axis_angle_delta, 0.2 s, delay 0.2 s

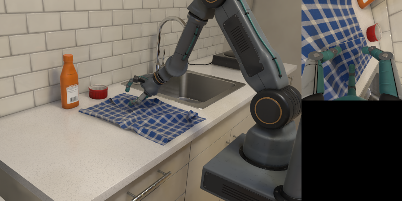R 640 -18 967, 73 13 -67, 48 -79 37, 58, tips 0 -38 147, 32 18 146, -32 19 147. Camera -139 882 1412, 56 -74 -36, -78 -62 5

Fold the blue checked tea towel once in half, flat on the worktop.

position: 0.6 0.0 -2.7; gripper: 5.8; thumb: 0.0 0.0 0.0; index: 0.0 0.0 0.0; middle: 0.0 0.0 0.0
